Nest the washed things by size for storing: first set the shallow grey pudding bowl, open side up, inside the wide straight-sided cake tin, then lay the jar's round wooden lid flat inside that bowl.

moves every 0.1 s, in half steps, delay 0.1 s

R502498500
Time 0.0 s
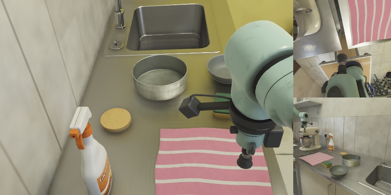C540 R534605329500600500507500600040e617512327

R506502513
R508506532
R514512556
R518516575
R519520589
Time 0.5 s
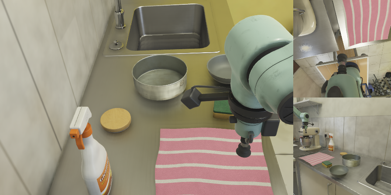C540 R536608338500600500507500600040e617512327

R522522596
R522522598
R521522600
R521522600
R522522598
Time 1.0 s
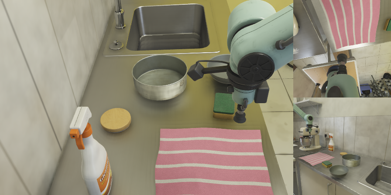C540 R541614365500600500507500600040e611512329

R522522598
R522524598
R522524598
R522524598
R522524598
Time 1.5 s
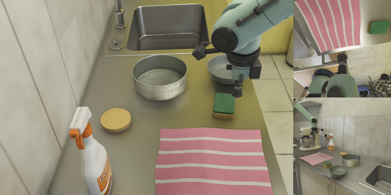C540 R546621392500600500507500600040e597514335

R522526598
R522526598
R522528596
R522528596
R520528596
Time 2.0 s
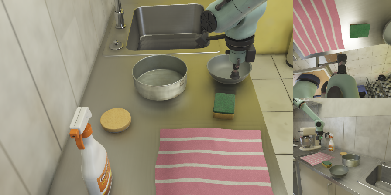C540 R552629420500600500507500600040e580521349

R522530596
R522530596
R520532594
R520534594
R521536592
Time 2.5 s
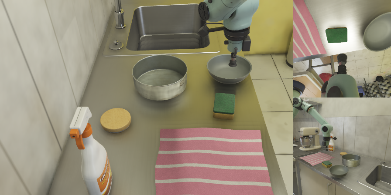C540 R557638447500600500507500600040e572533370

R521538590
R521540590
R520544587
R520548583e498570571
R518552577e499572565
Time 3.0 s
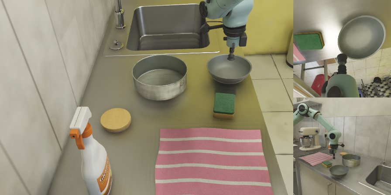C540 R562650472501600499507500600040e570549392

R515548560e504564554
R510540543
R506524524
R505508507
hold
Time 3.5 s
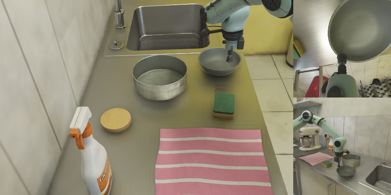C540 R564661485500600500507500600040e570564405

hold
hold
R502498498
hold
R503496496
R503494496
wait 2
